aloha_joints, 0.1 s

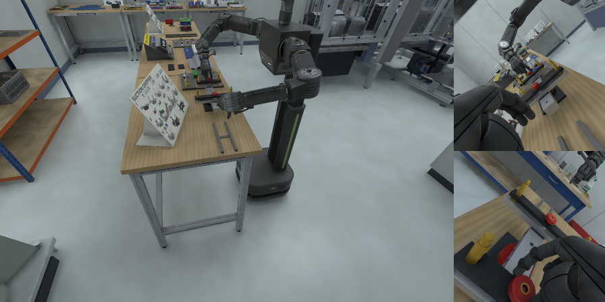R joints 96 56 -113 108 121 -46 -56, 445 -151 1010, -2 2 -100, 0 100 2, 6, tips -3 27 105, 28 53 105, 5 38 58, -8 35 52, -18 34 47. L joints 82 77 -91 82 147 -81 -95, 445 355 1070, 0 -34 -94, 0 94 -34, 52, tips 13 -7 105, 20 -71 106, 6 -72 105, -9 -34 55, -18 -33 50. Torso joints 806. Base. Camera 655 1177 1595, -19 -71 -67, -97 23 2
[1.423, 1.344, -1.583, 1.435, 2.566, -1.406, -1.650, 0.64, 0.013, -0.007, 0.105, 0.020, -0.071, 0.106, 0.006, -0.072, 0.105, -0.009, -0.034, 0.055, -0.018, -0.033, 0.050, 1.676, 0.984, -1.964, 1.889, 2.107, -0.805, -0.973, 0.07, -0.003, 0.027, 0.105, 0.028, 0.053, 0.105, 0.005, 0.038, 0.058, -0.008, 0.035, 0.052, -0.018, 0.034, 0.047, 0.806, 0.000, 0.000, 0.000]

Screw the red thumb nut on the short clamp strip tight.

[1.423, 1.344, -1.583, 1.435, 2.566, -1.406, -1.650, 0.65, 0.013, -0.007, 0.105, 0.020, -0.072, 0.106, 0.006, -0.072, 0.105, -0.009, -0.034, 0.056, -0.017, -0.033, 0.050, 1.676, 0.985, -1.964, 1.889, 2.107, -0.806, -0.973, 0.00, 0.006, 0.033, 0.106, 0.023, 0.045, 0.104, 0.005, 0.038, 0.057, -0.008, 0.035, 0.052, -0.018, 0.034, 0.047, 0.806, 0.000, 0.000, -0.001]
